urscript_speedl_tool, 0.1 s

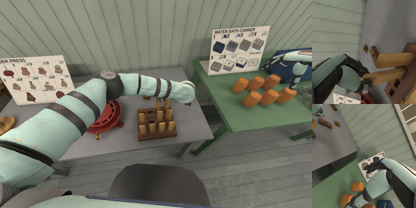R 415 259 301, 20 98 6, -31 0 95, 81, tips 13 -10 103, 18 89 104, 3 90 105. L 12 492 393, -58 81 -8, 13 0 -99, 7, tips 12 -28 104, 20 -47 106, 6 -48 105. Base. Camera 645, -1 81 59, 100 1 0

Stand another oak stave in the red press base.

speedl(in_tool([0.000, 0.000, 0.000, 0.00, 0.00, 0.00]), a=5) # right
rq_move(0) # right
set_thumb([0.000, 0.000, 0.000]) # right
set_index([0.000, 0.000, 0.000]) # right
set_middle([0.000, 0.000, 0.000]) # right
speedl(in_tool([-0.115, -0.017, -0.047, 0.05, 0.00, 0.18]), a=5) # left
rq_move(255) # left
set_thumb([0.000, 0.000, 0.000]) # left
set_index([0.000, 0.000, 0.000]) # left
set_middle([0.000, 0.000, 0.000]) # left
set_base([0.000, 0.000, 0.00])
